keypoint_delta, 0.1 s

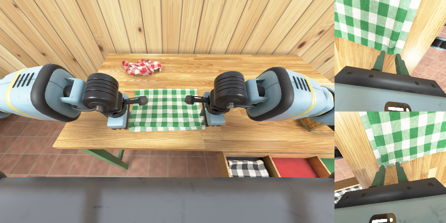R 152 401 244, -1 98 21, -4 -21 98, 30. L -157 397 231, -1 98 20, 4 20 -98, 29. Base. Head 0 55. Camera 1246, 0 82 57, 100 0 0

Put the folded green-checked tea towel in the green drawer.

R502483500500501496500499504 L499485499500501496500499505 B500500500
